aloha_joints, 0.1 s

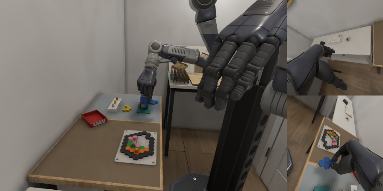R joints 38 -17 -2 115 35 -88 -73, 313 -236 126, -1 0 -100, 77 63 -1, 0, tips 15 37 124, 16 58 125, 7 45 63, -10 42 56, -22 42 51. L joints 4 31 -3 120 2 -114 0, 462 203 348, 0 0 -100, -100 0 0, 96, tips 15 12 123, 21 -106 124, 4 -106 125, -13 -107 122, -28 -104 102. Torso joints 751. Base. Camera 718 345 443, -50 -77 -39, -85 53 3
[0.069, 0.542, -0.047, 2.089, 0.040, -1.985, 0.008, 1.00, 0.015, 0.012, 0.123, 0.021, -0.106, 0.124, 0.004, -0.106, 0.125, -0.013, -0.107, 0.122, -0.028, -0.104, 0.102, 0.666, -0.289, -0.039, 2.006, 0.607, -1.542, -1.275, 0.00, 0.015, 0.037, 0.124, 0.016, 0.058, 0.125, 0.007, 0.045, 0.063, -0.010, 0.042, 0.056, -0.022, 0.042, 0.051, 0.751, 0.000, 0.000, 0.000]

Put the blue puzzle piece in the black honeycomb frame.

[0.069, 0.542, -0.047, 2.089, 0.040, -1.985, 0.008, 1.00, 0.015, 0.012, 0.123, 0.021, -0.106, 0.124, 0.004, -0.106, 0.125, -0.013, -0.107, 0.122, -0.028, -0.104, 0.102, 0.600, -0.202, -0.109, 1.925, 0.607, -1.554, -1.282, 0.00, 0.018, 0.051, 0.119, 0.018, 0.045, 0.120, 0.007, 0.045, 0.063, -0.011, 0.043, 0.056, -0.021, 0.042, 0.051, 0.751, 0.000, 0.000, 0.000]
